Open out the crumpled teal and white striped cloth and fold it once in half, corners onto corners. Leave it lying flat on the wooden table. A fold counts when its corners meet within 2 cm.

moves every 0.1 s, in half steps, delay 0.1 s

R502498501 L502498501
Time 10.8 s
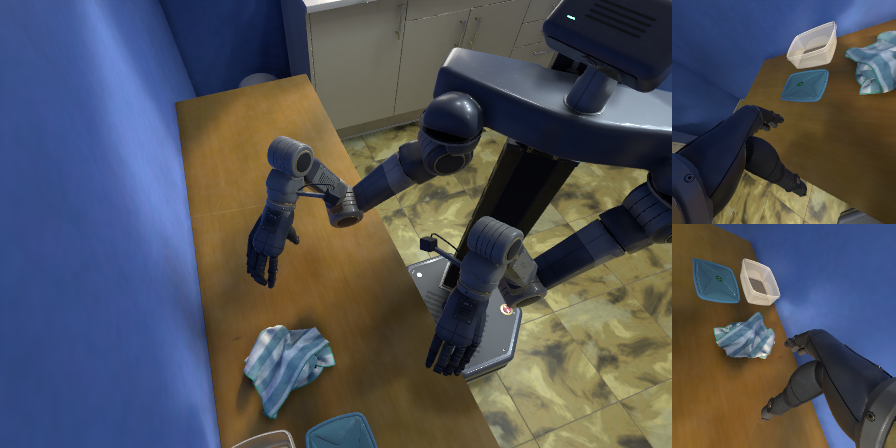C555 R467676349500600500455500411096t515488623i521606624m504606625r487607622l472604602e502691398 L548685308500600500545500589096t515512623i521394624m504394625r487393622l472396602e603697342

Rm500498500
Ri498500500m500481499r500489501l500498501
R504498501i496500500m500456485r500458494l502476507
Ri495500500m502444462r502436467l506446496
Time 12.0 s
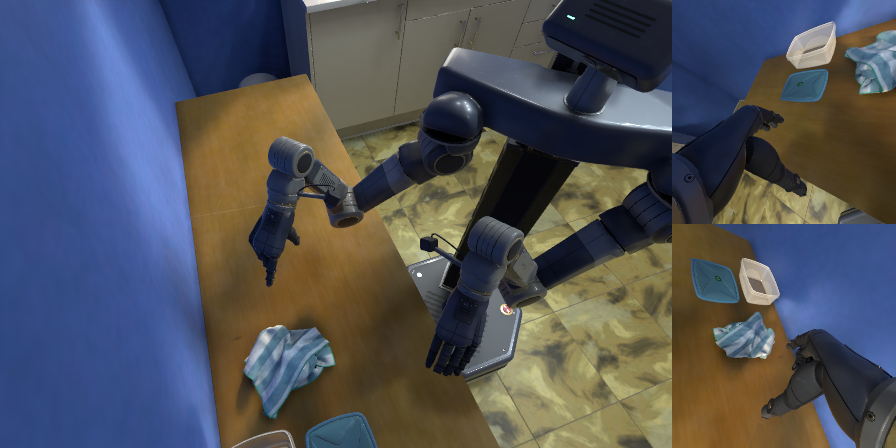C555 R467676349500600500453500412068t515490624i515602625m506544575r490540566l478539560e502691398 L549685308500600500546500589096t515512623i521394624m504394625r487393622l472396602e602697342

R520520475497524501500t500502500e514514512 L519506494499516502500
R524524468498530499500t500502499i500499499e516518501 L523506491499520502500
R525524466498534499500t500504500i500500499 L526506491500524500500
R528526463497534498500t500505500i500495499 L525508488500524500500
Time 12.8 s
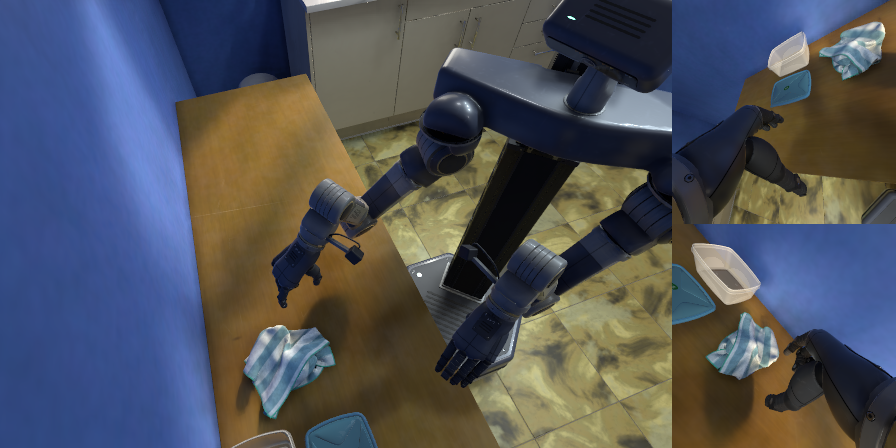C555 R477688333501600496417499445045t515506624i515589626m506543574r490540566l478539560e511700393 L559688303500600500574500567096t515512623i521394624m504394625r487393622l472396602e612703339

R528526463498534499500t500505500i500490500 L526510491502524501500
R527526465497534498500t500511500i500489500 L527508489500522500500
R525524464497534498500t500509500i500495500 L526508491500524500500
R525526464498534499500t500510500i500495500 L526508491500524500500
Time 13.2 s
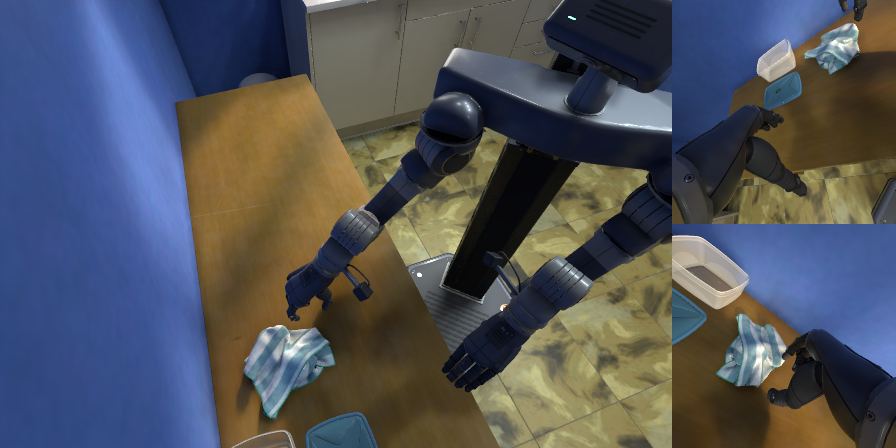C555 R482694325502600494406499466031t515514625i515577626m506543574r490540566l478539560e514701389 L563690301500600500584500555096t515512623i521394624m504394625r487393622l472396602e615705337

R527526465498534499500t500509500i500494500 L527508489500524500500
R528534463498532499500t500508500e513500475 L525510488500522500500
R523544463498530499500t500503500i500494500e515504481 L525510488500520500500
R519556465498526499500t500504500i500494500e522510486 L525510488500520500500
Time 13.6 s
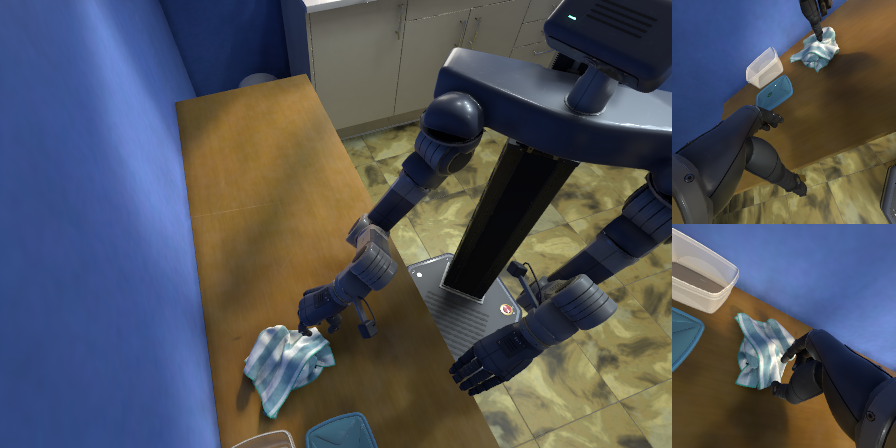C555 R487701317501600492400500491018t515525625i516571626m506543574r490540566l478539560e517702382 L568693298500600500592500539096t515512623i521394624m504394625r487393622l472396602e618706336

R515568467500520500500t500507498i500491498l501500499e526514491 L526512491500518500500
R511562474499514502500t500502500i500497500l501500500e521512495 L522510493500512500500
R510544482499510502500i499500500 L513506495500508500500
R507524493500506500500 L507502497
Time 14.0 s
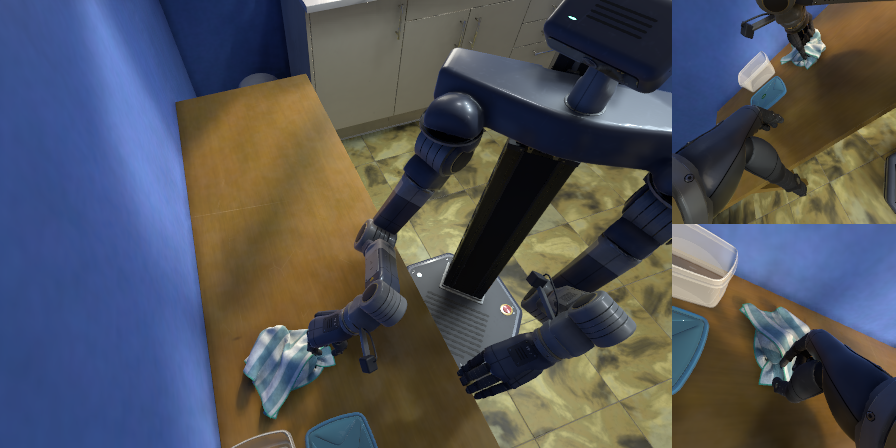C555 R490715310499600492400500505010t515529624i516565625m506543574r490540566l479539559e522704380 L573695296500600500596500528096t515512623i521394624m504394625r487393622l472396602e621708334

R504508498
L503500502
hold
hold
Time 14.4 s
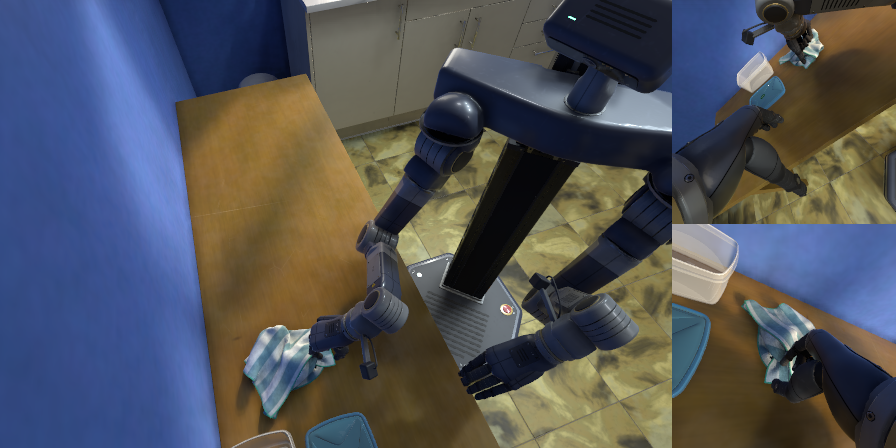C555 R490717309499600492400500507013t515527625i515566625m506543574r490540566l479539560e523705379 L574695296500600500596500526096t515512623i521394624m504394625r487393622l472396602e622708334

hold
hold
R503496502
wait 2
R502500501
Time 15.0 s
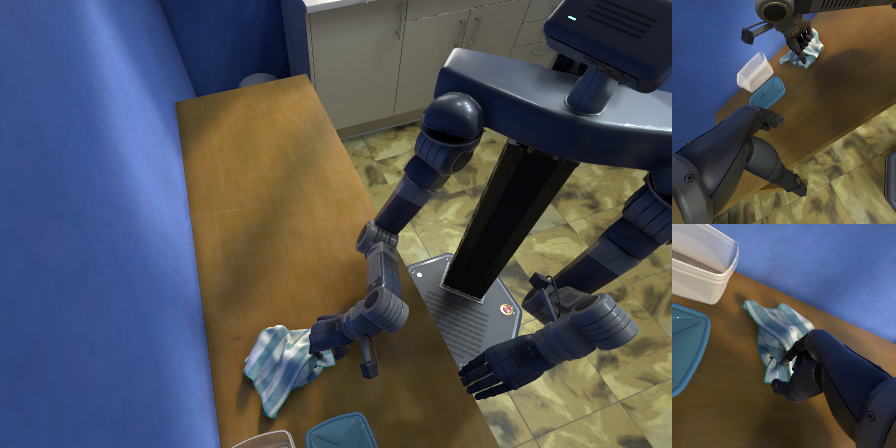C555 R491717309499600492400500507013t515527625i515566625m506543574r490540566l479539560e523705379 L574695296500600500596500526096t515512623i521394624m504394625r487393622l472396602e622708334

R504512501
R506524502
R508528503
R508526503
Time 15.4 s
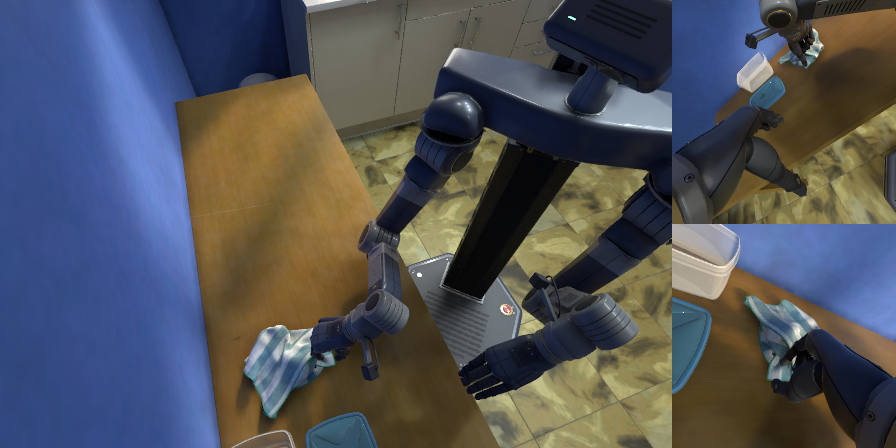C555 R491720309499600492400500507013t515527625i515566625m506543574r490540566l479539560e525706380 L574695296500600500596500526096t515512623i521394624m504394625r487393622l472396602e622708334

R506516502
R502504501
hold
hold
R502500501
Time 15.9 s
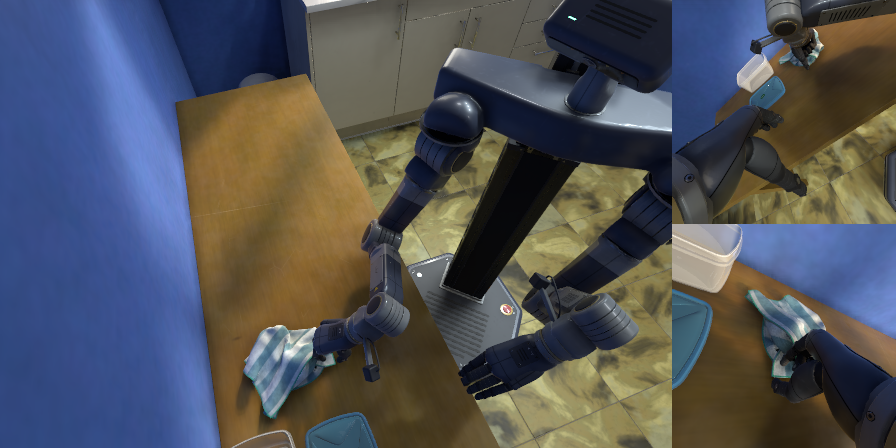C555 R492723310499600492400500507013t515527625i515566625m506543574r490540566l479539560e527707382 L574695296500600500596500526096t515512623i521394624m504394625r487393622l472396602e622708334

R502504501
R502508501
R502508501
R503508499t500501500i500499500
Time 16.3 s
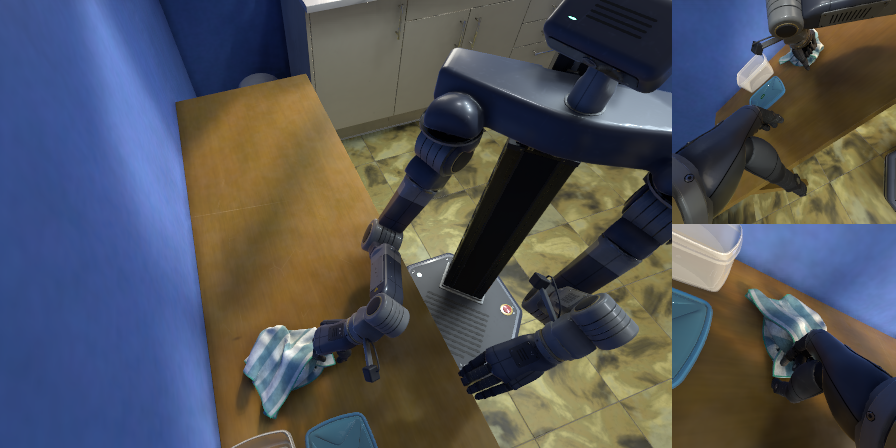C555 R492724310499600492400500507013t515527625i515566625m506543574r490540566l479539560e527708382 L574695296500600500596500526096t515512623i521394624m504394625r487393622l472396602e622708334

Rt500506499i501496499l500500499
Rt500504500i500497500l499500500
Rt500505499i501496499l500500499
Rt501513496i502486496m500500498r500501498l500500498 L502498501
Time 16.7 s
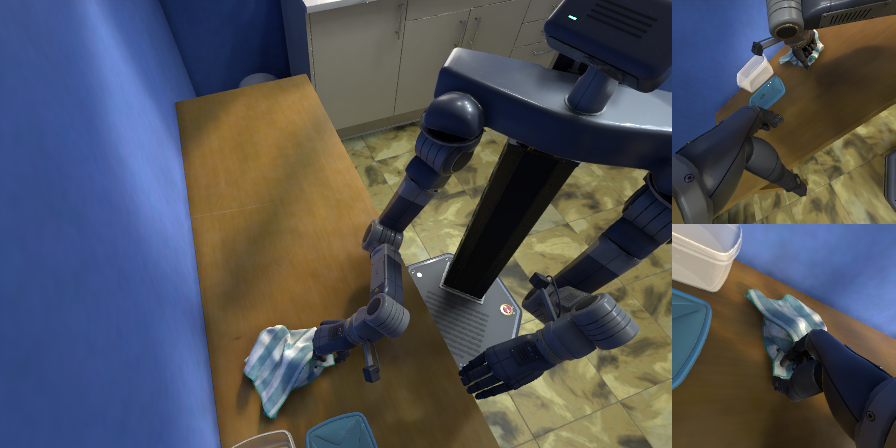C555 R492724309498600492400499507008t515531624i515564625m506543574r490540566l478539559e527708382 L574695296500600500596500526096t515512623i521394624m504394625r487393622l472396602e622708334

R504506501t502523491i504477491m500500497r500500497
Rt503522491i504478491m500500497l501501497
Rt502518492i503483492m500500497r500500497
Ri503482492m500500497r500500497l501501498
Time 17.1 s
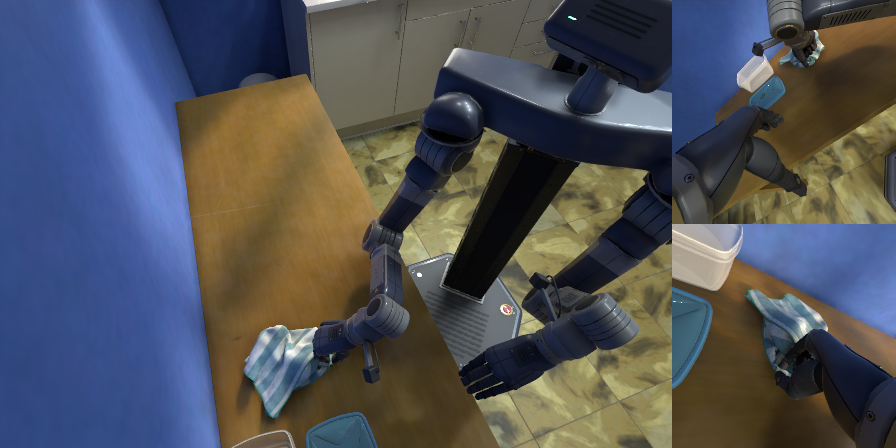C555 R492725309499600492400499507000t517540622i518555622m506544571r490540563l479540557e527708382 L574695296500600500596500526096t515512623i521394624m504394625r487393622l472396602e622708334

R502504501t501518492m500500497l500500498
R502504501i503482493m500500497r500500497l500500498
R502506501t502516494i503484494m500500497l500500498
Rt501518492i502482492m500500497r500501497l500501498
R503504499t500520492i498482492m500500497l500501498
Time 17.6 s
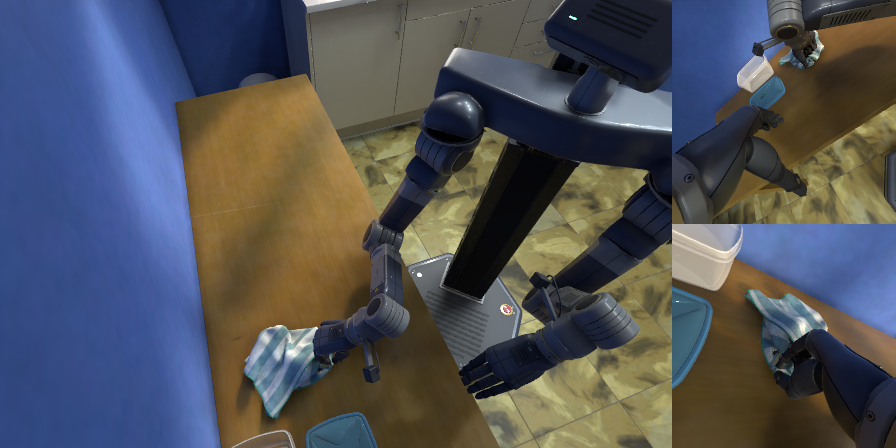C555 R492725309499600492400499507000t518540622i522553623m506544567r490540559l479540554e527708383 L574695296500600500596500526096t515512623i521394624m504394625r487393622l472396602e622708334

Rt502521491i501481491r500501498l500501498
R502506504m500501498r500501499
Rt503523490i503480490l500501499
Rr500501499
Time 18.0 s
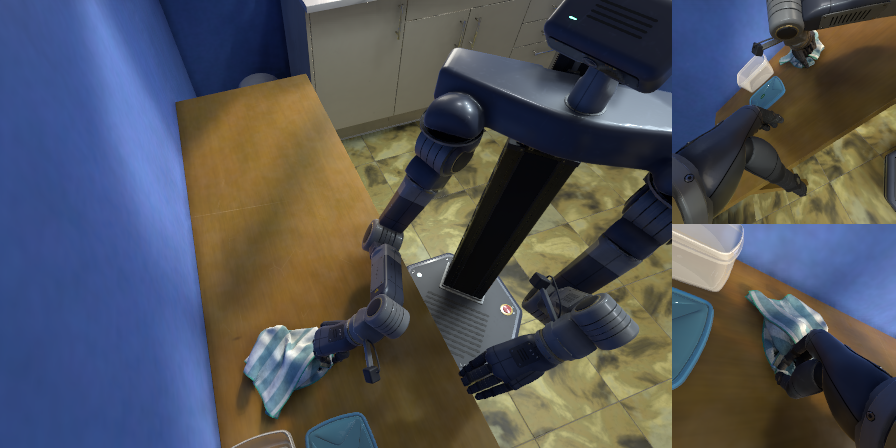C555 R492725309499600491400499507000t515540622i517554623m506544564r490541557l478541551e527708382 L574695296500600500596500526096t515512623i521394624m504394625r487393622l472396602e622708334

Rr499501499
Ri503479490r499501499
Rr499501499
R502506501t503523490
R503498502r500501500e502492501 L502490501e499490502
R502484504e503476502 L502476501e499474502
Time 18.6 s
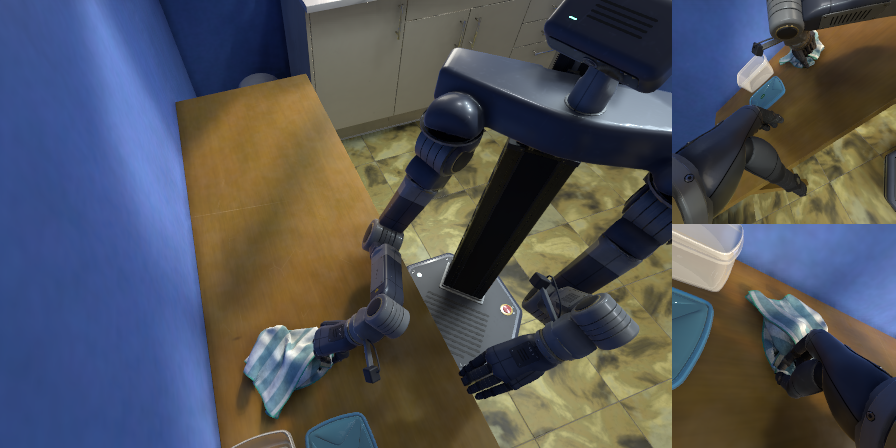C555 R492725309499600491400499507000t514540623i517554624m506545563r489543556l478542551e527708382 L574695296500600500596500526096t515512623i521394624m504394625r487393622l472396602e622708334

R501464503i504478489e502462501 L502460501e498462499
R502448501t504524489e497456498 L502450501e496454495
R503444499e495454494 L502446501e493452493
R502454501e497458498 L502454501e497458498
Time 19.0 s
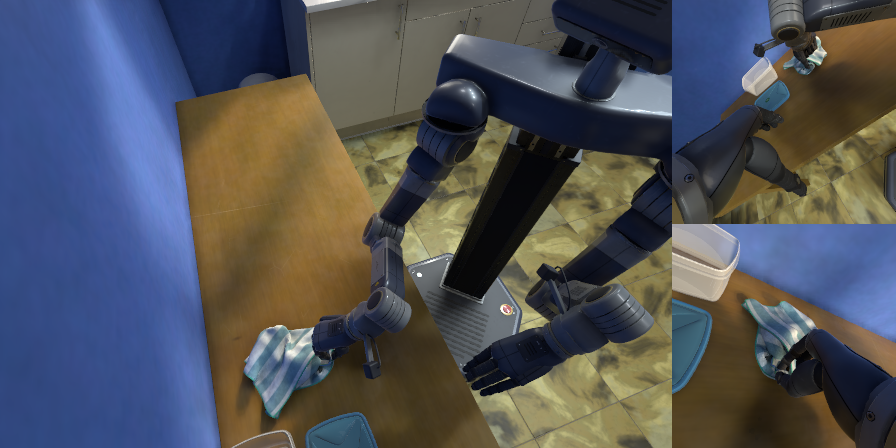C555 R492716309499600492400500507000t515540623i517554624m506545563r490543556l478542551e527701383 L574685296500600500596500526096t515512623i521394624m504394625r487393622l472396602e621700334

R502460501e500460500 L502462501e502462501
R502460501e500460500 L503462502e502462501
R502460501e500460500 L503460502e500460500
R502466501e502462501 L502466501e505464503
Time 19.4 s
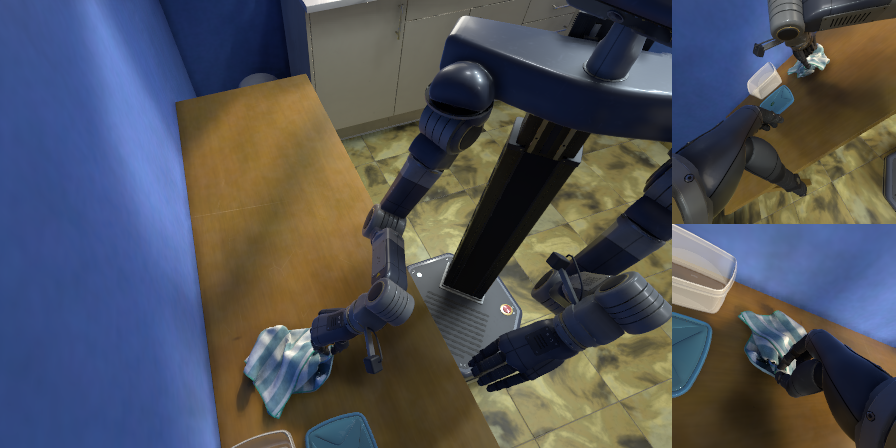C555 R492707309499600492400500507000t515540623i518554624m506545563r490543556l478542551e527691382 L574676296500600500596500526096t515512623i521394624m504394625r487393622l472396602e620691333

R502480501e504470505 L502480501e510474507
hold
hold
hold
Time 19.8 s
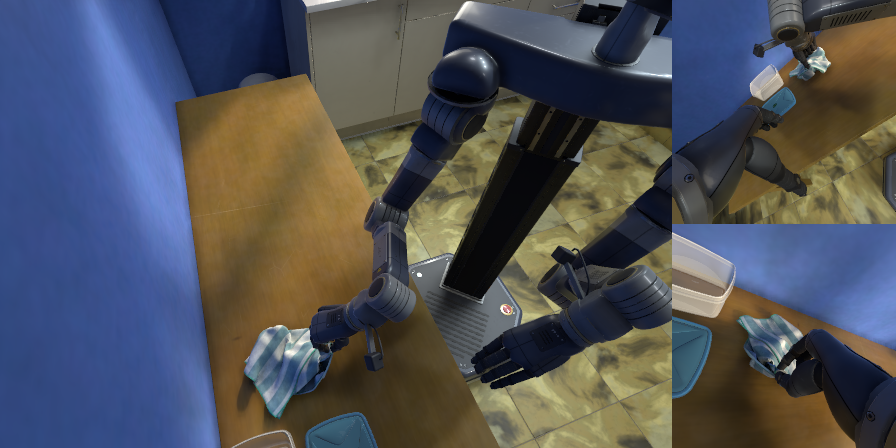C555 R492704309499600492400500507000t515540623i518554624m506545563r490543556l478542551e528685383 L574673296500600500596500526096t515512623i521394624m504394625r487393622l472396602e622685335

hold
hold
hold
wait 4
R506482502499498502500
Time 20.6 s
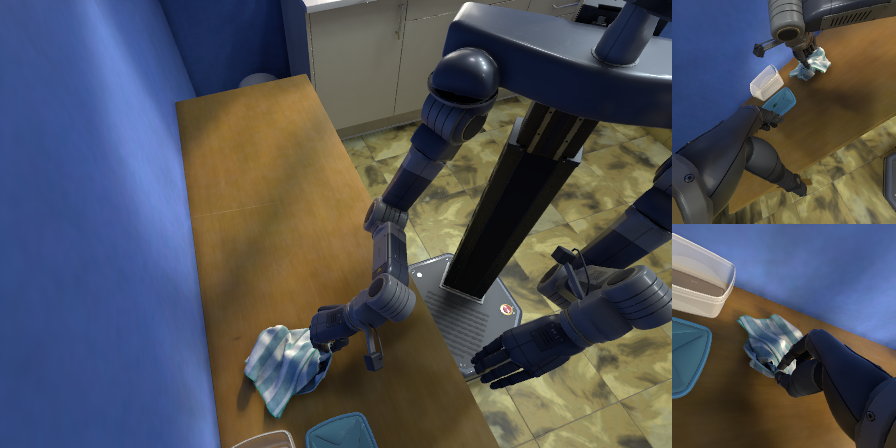C555 R492703309499600492400500507000t515540623i518554624m506545563r490543556l478542551e528685383 L574673296500600500596500526096t515512623i521394624m504394625r487393622l472396602e622685334

R510462500498494503500
R516436499498488503500
R522416500498484506500
R522404503497482508500
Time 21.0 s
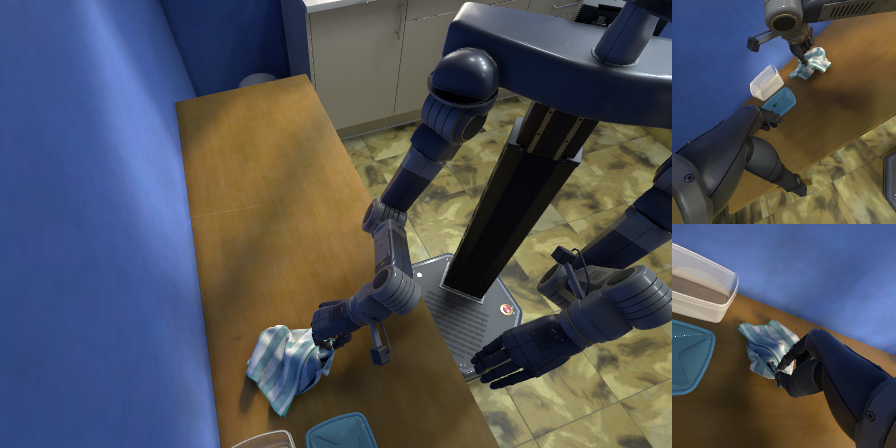C555 R494695309498600490400498502000t515540623i518554624m506545563r490543556l478542551e526684381 L574673296500600500596500526096t515512623i521394624m504394625r487393622l472396602e622685334

R521402505497482508500
R518418502498484506500
R514436500499488504500e524498458
R512446501498490503500e568514447
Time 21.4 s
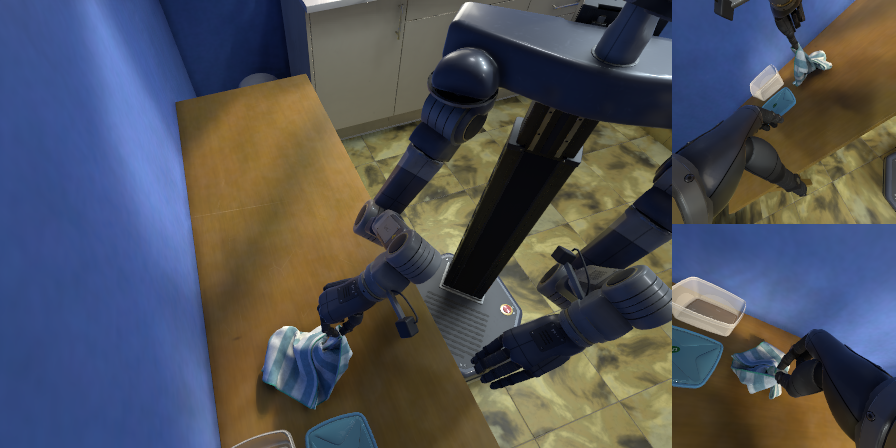C555 R498675309494599488401492489000t515540623i518554624m506545563r490543556l478542551e521680376 L574673296500600500596500526096t515512623i521394624m504394625r487393622l472396602e622685334

R512452503499490504500e572510448
R517436504498488506500e573496436
R519416504497484508500e578478418
R519406504497482508500e577458409
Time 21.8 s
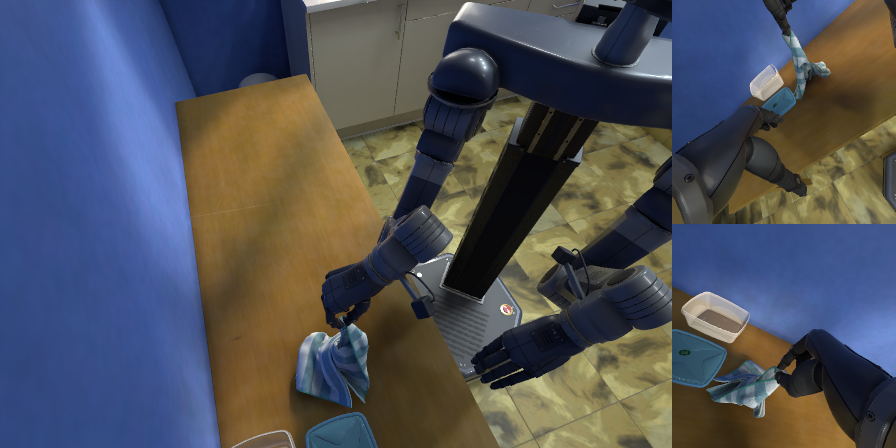C555 R501660309491599485403488479000t515540623i518554624m506545563r490543556l478542551e540679358 L574673296500600500596500526096t515512623i521394624m504394625r487393622l472396602e622685334

R519400504497480505500e571438408
R519396504497478505500e565420409
R522394503495478507500e563408415
R525394503495476507500e556396425
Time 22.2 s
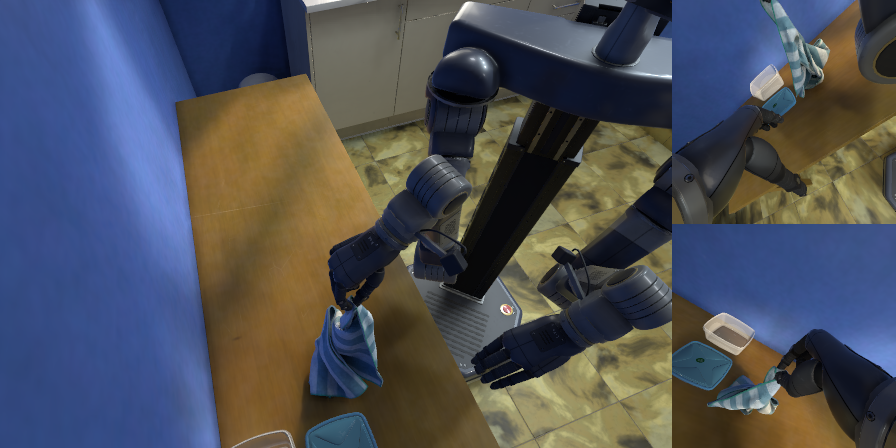C555 R504640310491598481407484466000t515540623i518554624m506545563r490543556l478542551e552667342 L574673296500600500596500526096t515512623i521394624m504394625r487393622l472396602e622685334

R523392501497476505500e549386436
R521392502495476504500e542380449
R518394502494476505500e546376464
R518396502494478505500e551376479
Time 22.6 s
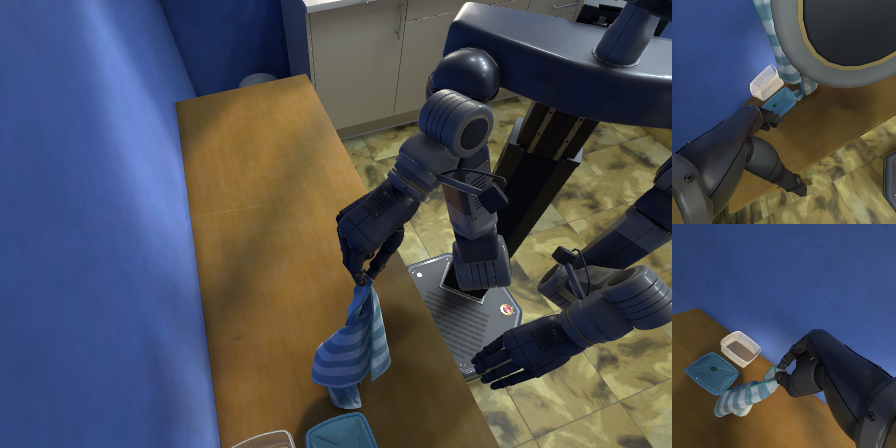C555 R509617309491597476416480450000t515540623i518554624m506545563r490543556l478542551e563642327 L574673296500600500596500526096t515512623i521394624m504394625r487393622l472396602e622685334

R518400502495480504500e553378493
R515420503497482505500e549394507
R509446504498488503500e536428510
R505470503498494503500e520460509
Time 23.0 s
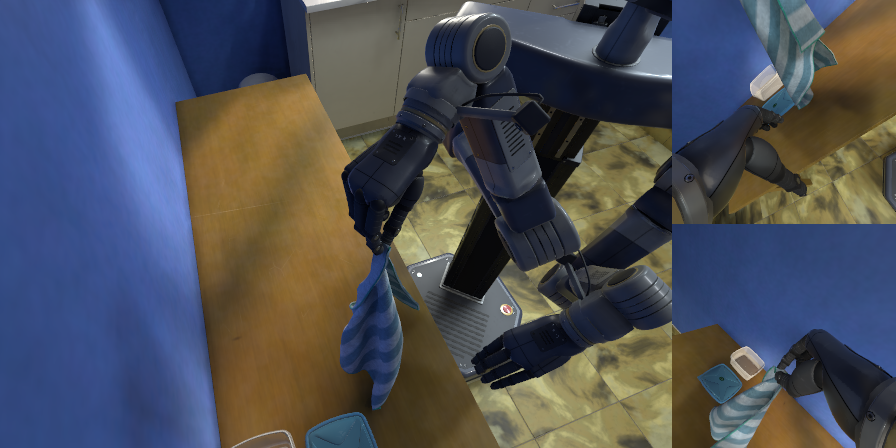C555 R512596309493595471425475438000t515540623i518554624m506545563r490543556l478542551e574615325 L574673296500600500596500526096t515512623i521394624m504394625r487393622l472396602e622685334

R502488504
hold
hold
hold
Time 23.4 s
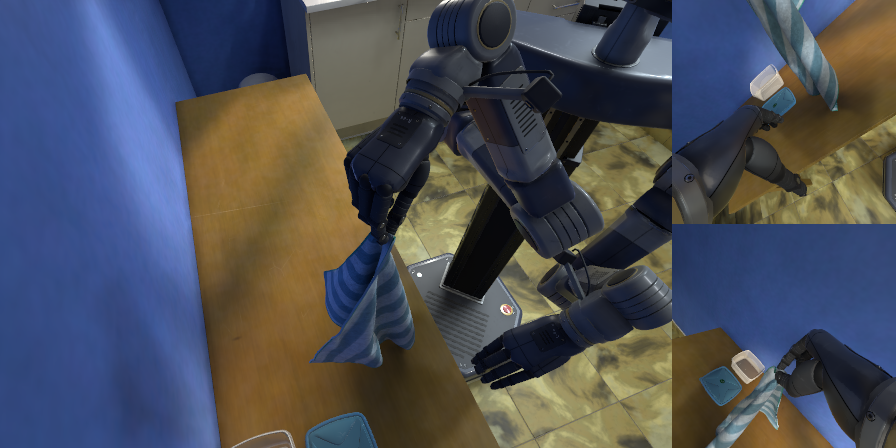C555 R513592310492595470428474436000t515540623i518554624m506545563r490543556l478542551e577610327 L574673296500600500596500526096t515512623i521394624m504394625r487393622l472396602e622685334

hold
hold
hold
hold
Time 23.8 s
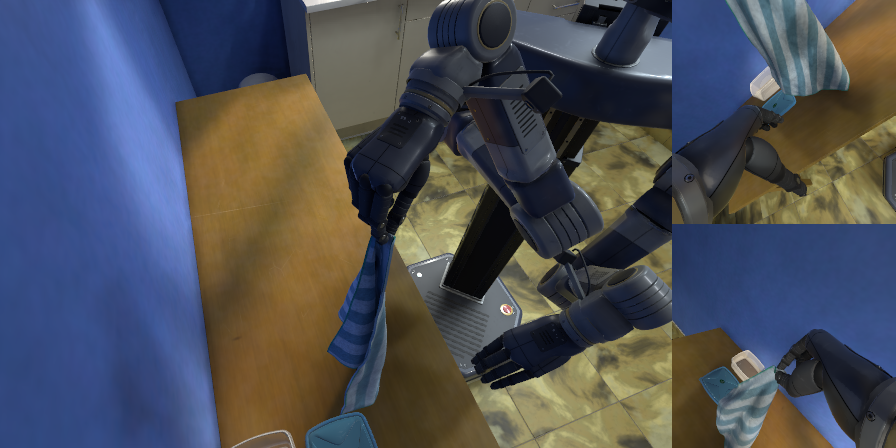C555 R513592310492595470427474436000t515540623i518554624m506545563r490543556l478542551e577610327 L574673296500600500596500526096t515512623i521394624m504394625r487393622l472396602e622685334

hold
hold
hold
hold
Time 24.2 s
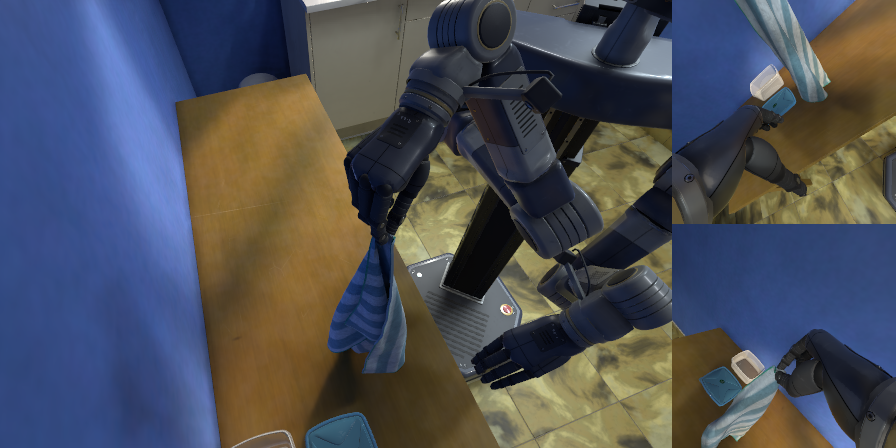C555 R513592310492595470427474436000t515540623i518554624m506545563r490543556l478542551e577610327 L574673296500600500596500526096t515512623i521394624m504394625r487393622l472396602e622685334

hold
hold
hold
hold
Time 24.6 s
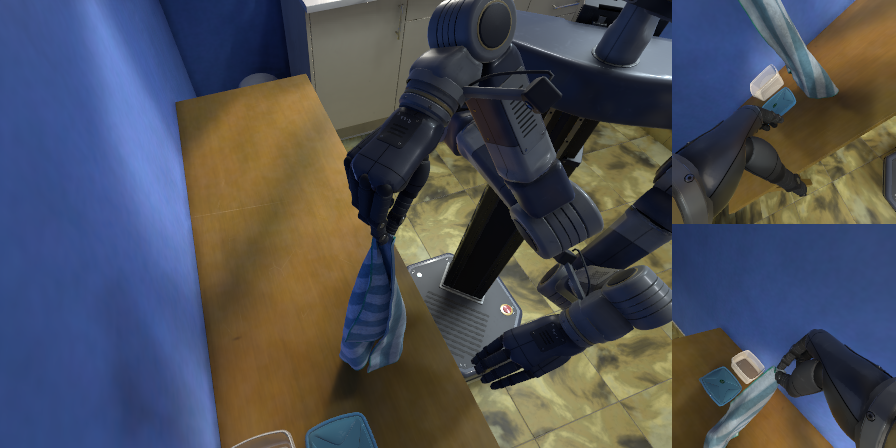C555 R513592310492595470427474436000t515540623i518554624m506545563r490543556l478542551e577610327 L574673296500600500596500526096t515512623i521394624m504394625r487393622l472396602e622685334

hold
hold
hold
hold
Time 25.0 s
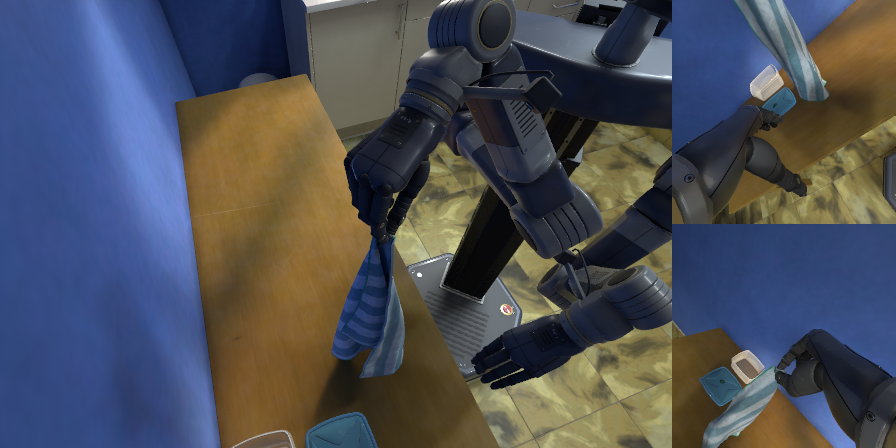C555 R513592310492595470427474436000t515540623i518554624m506545563r490543556l478542551e577610327 L574673296500600500596500526096t515512623i521394624m504394625r487393622l472396602e622685334

hold
hold
hold
hold
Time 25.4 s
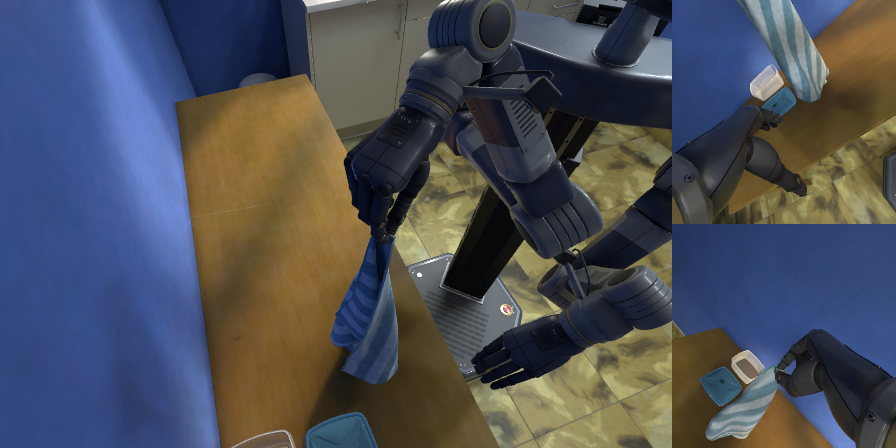C555 R513592310492595470427474436000t515540623i518554624m506545563r490543556l478542551e577610327 L574673296500600500596500526096t515512623i521394624m504394625r487393622l472396602e622685334

hold
hold
hold
hold
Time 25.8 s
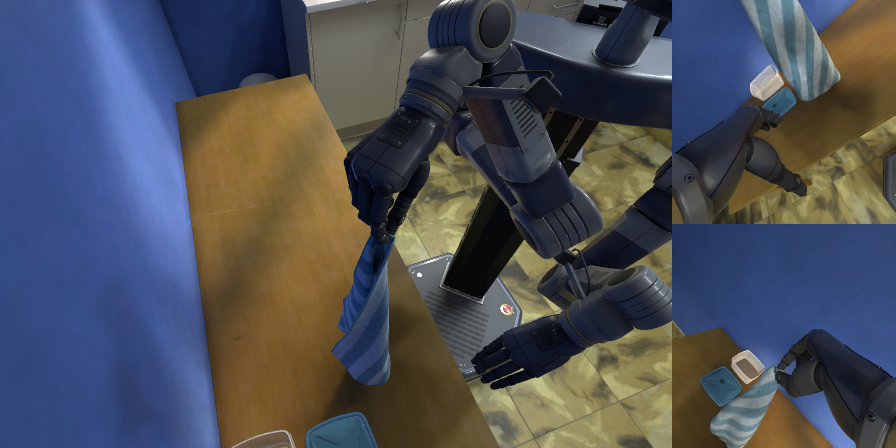C555 R513592310492595470427474436000t515540623i518554624m506545563r490543556l478542551e577610327 L574673296500600500596500526096t515512623i521394624m504394625r487393622l472396602e622685334

hold
hold
hold
hold
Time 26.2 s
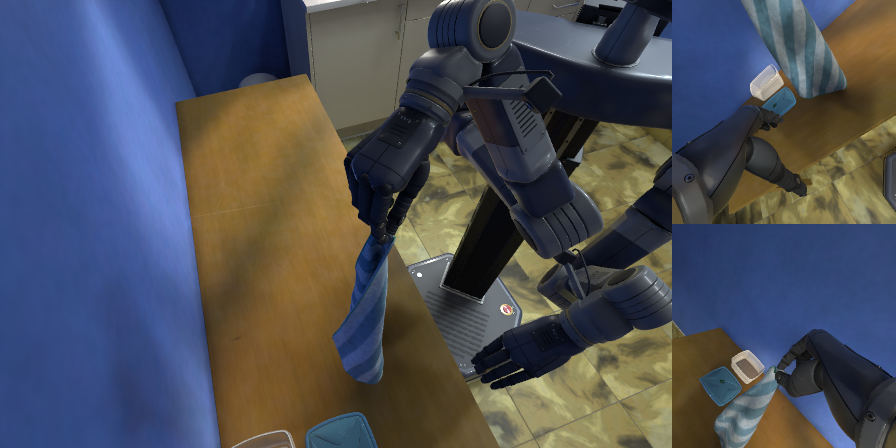C555 R513592310492595470427474436000t515540623i518554624m506545563r490543556l478542551e577610327 L574673296500600500596500526096t515512623i521394624m504394625r487393622l472396602e622685334

hold
hold
hold
hold
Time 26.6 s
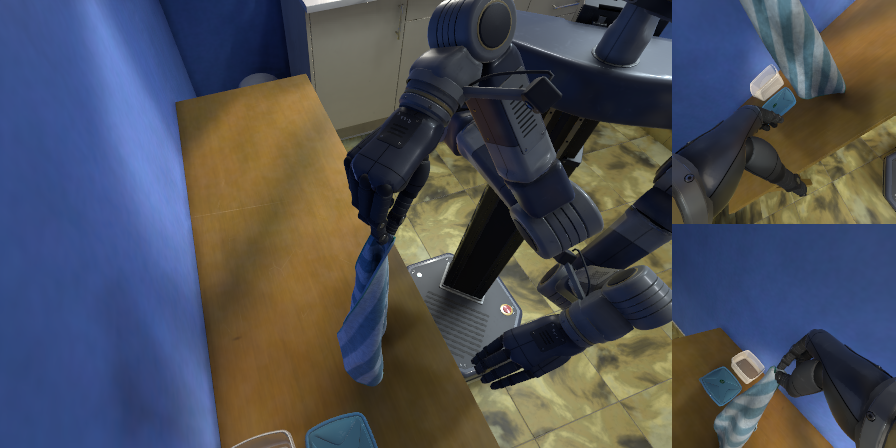C555 R513592310492595470427474436000t515540623i518554624m506545563r490543556l478542551e577610327 L574673296500600500596500526096t515512623i521394624m504394625r487393622l472396602e622685334

hold
hold
hold
hold
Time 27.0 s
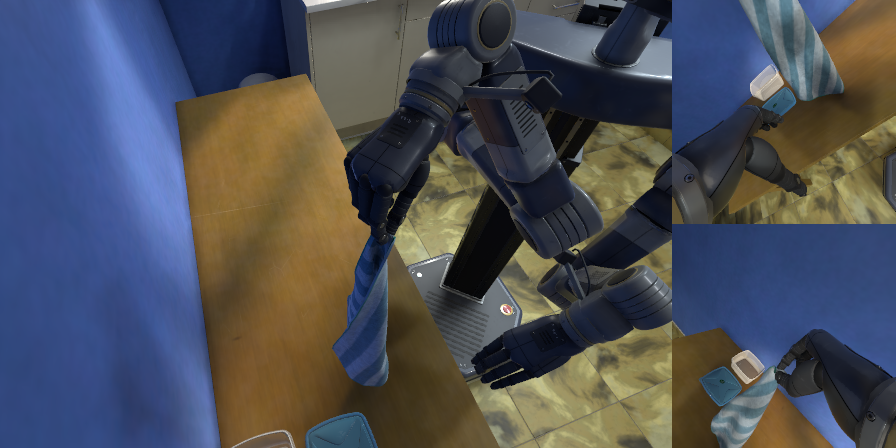C555 R513592310492595470427474436000t515540623i518554624m506545563r490543556l478542551e577610327 L574673296500600500596500526096t515512623i521394624m504394625r487393622l472396602e622685334

hold
hold
hold
hold
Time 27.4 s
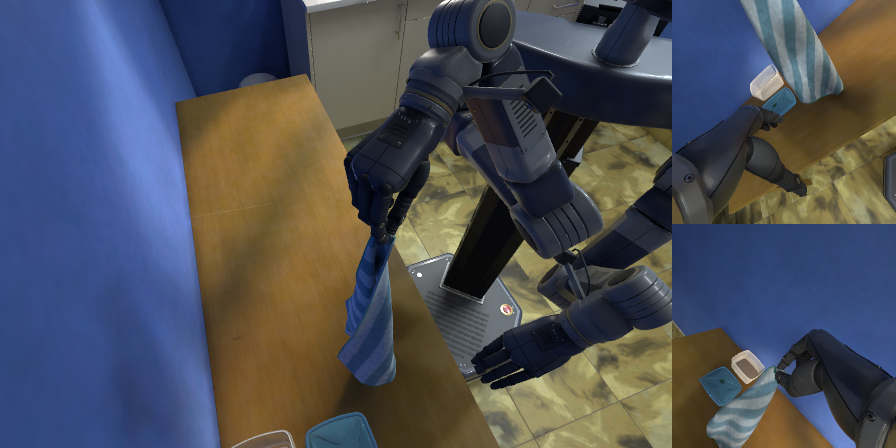C555 R513592310492595470427474436000t515540623i518554624m506545563r490543556l478542551e577610327 L574673296500600500596500526096t515512623i521394624m504394625r487393622l472396602e622685334

hold
hold
hold
hold
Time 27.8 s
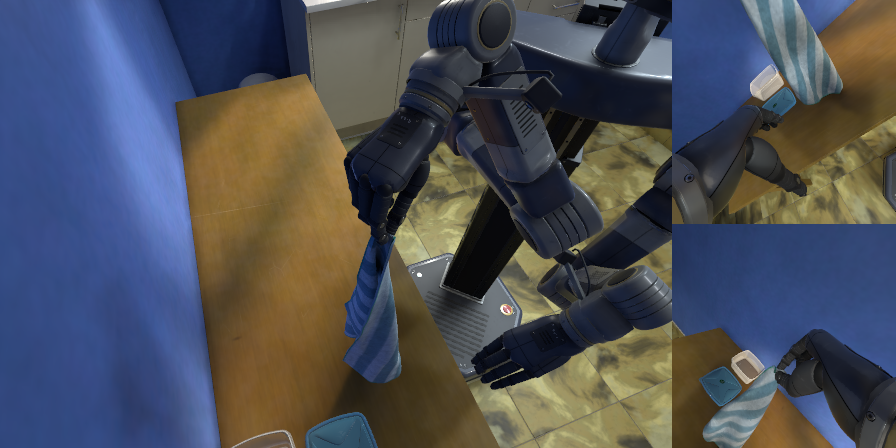C555 R513592310492595470427474436000t515540623i518554624m506545563r490543556l478542551e577610327 L574673296500600500596500526096t515512623i521394624m504394625r487393622l472396602e622685334

hold
hold
hold
hold
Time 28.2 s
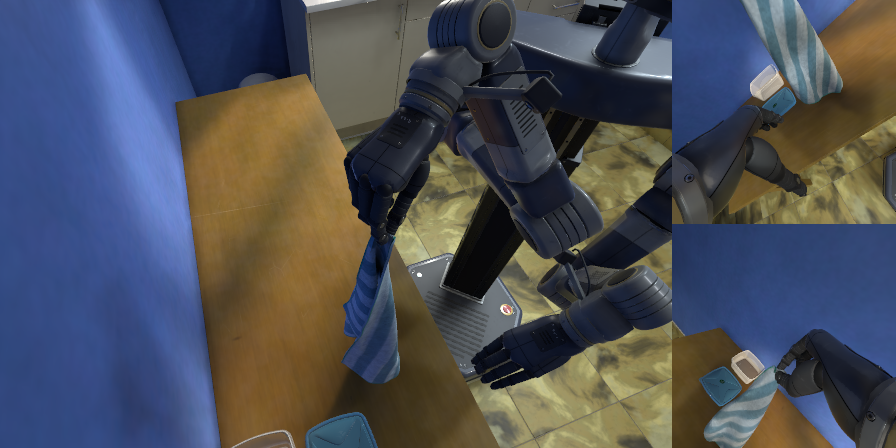C555 R513592310492595470427474436000t515540623i518554624m506545563r490543556l478542551e577610327 L574673296500600500596500526096t515512623i521394624m504394625r487393622l472396602e622685334

hold
hold
hold
hold
